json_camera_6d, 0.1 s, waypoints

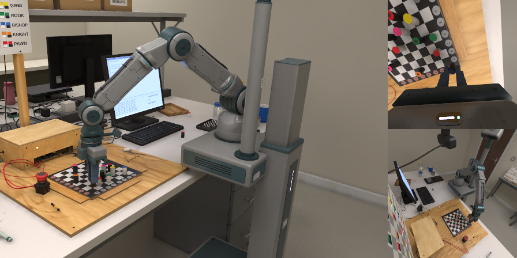R -334 162 1182, -6 95 31, 66 28 -70, 15. Base. Camera 622, 6 -94 -33
{"arm": {"position": [-0.334, 0.162, 1.182], "rotation": [0.752, -0.163, 0.638, 0.656, 0.276, -0.702], "gripper": 0.015}, "base": [0.000, 0.000, 0.000]}

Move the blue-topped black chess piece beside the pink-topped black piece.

{"arm": {"position": [-0.333, 0.145, 1.177], "rotation": [0.750, -0.166, 0.641, 0.659, 0.276, -0.700], "gripper": 0.000}, "base": [0.000, 0.000, -0.001]}
